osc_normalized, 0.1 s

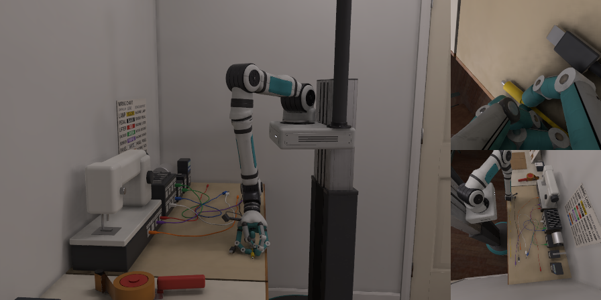R 276 382 4, 4 67 -74, -62 -57 -54, 23, tips 0 25 111, 9 -4 133, -14 -18 77, -6 7 133, -27 -8 147. Base. Camera 384 1657 561, -1 -99 -15, -100 1 0

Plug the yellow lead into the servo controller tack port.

[-0.004, 0.001, 0.014, 0.000, 0.000, 0.000, 0.70, 0.000, 0.000, 0.000, 0.000, 0.000, 0.000, 0.000, 0.000, 0.000, 0.000, 0.000, 0.000, 0.000, 0.000, 0.000, 0.000, 0.000, 0.000]
